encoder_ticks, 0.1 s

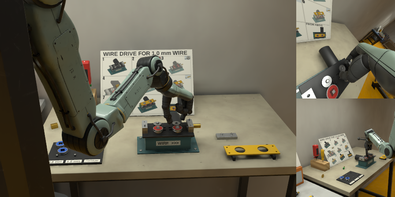R joints 10 10 100 -19 -78 30, 618 -142 109, 0 0 -100, 75 -66 0, 21, tips 20 29 148, 20 84 150, 8 53 84, -14 48 77. Torso joints 789. Base. Camera -462 -428 699, 85 31 -42, 34 -94 -1
2162,2157,3189,1837,1166,2388,21,20,29,148,20,84,150,8,53,84,-14,48,77,789,0,0,2048

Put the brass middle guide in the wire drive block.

2141,2156,3247,1854,1119,2346,15,20,32,148,21,78,149,7,52,89,-14,48,78,789,0,0,2048
